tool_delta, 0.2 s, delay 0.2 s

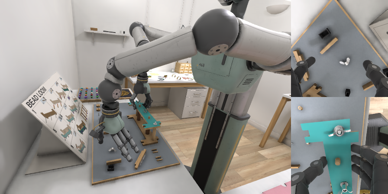R 1 345 720, 1 100 0, 93 -1 36, 45, tips 0 -32 145, 23 30 147, 0 30 146, -23 30 146. L -99 390 436, 2 100 3, -88 0 48, 97, tips 0 58 145, 23 -101 130, 0 -57 147, -23 -102 129. Camera 456, 3 37 93, 100 -9 0

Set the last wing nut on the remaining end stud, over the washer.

R500500501500500500484t500504499i500498500m500498500r500498500 L508492500501504532529t500515500i500499499m500483500r500500500
